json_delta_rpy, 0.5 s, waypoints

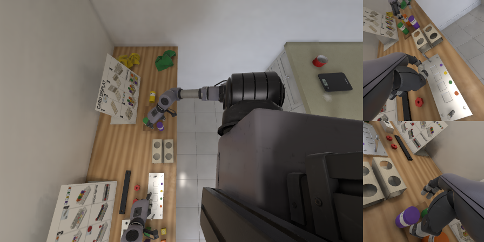R 359 -315 1013, 0 0 -100, 76 65 0, 72, tips 15 3 124, 24 90 126, 5 90 125, -11 40 66, -27 38 60. L 313 155 1036, -6 20 -98, -25 94 21, 0, tips 33 -78 95, 26 -110 121, 5 -40 64, -11 -37 59, -27 -36 54. Base. Camera 167 -52 1854, 5 -33 -94, -99 -14 0

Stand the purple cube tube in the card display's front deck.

{"right": {"position": {"x": -0.4, "y": -3.4, "z": 0.7}, "rotation": {"roll": -0.1, "pitch": 0.0, "yaw": 0.0}, "thumb": {"thumb_x": 0.1, "thumb_y": 0.7, "thumb_z": 0.8}, "index": {"index_x": -0.1, "index_y": 0.4, "index_z": -0.1}, "middle": {"middle_x": 0.0, "middle_y": -0.4, "middle_z": 0.0}, "ring": {"ring_x": 0.0, "ring_y": 0.0, "ring_z": 0.1}, "little": {"little_x": 0.0, "little_y": 0.0, "little_z": 0.3}}, "left": {"position": {"x": -0.4, "y": -3.2, "z": -0.5}, "rotation": {"roll": -0.1, "pitch": 0.0, "yaw": 0.0}, "index": {"index_x": -0.3, "index_y": -0.1, "index_z": 0.0}, "middle": {"middle_x": 0.0, "middle_y": -0.2, "middle_z": -0.2}, "ring": {"ring_x": 0.2, "ring_y": 0.0, "ring_z": -0.1}, "little": {"little_x": 0.1, "little_y": 0.0, "little_z": -0.1}}, "base": {"forward": -0.1, "left": -1.3, "turn_left": 0.0}}
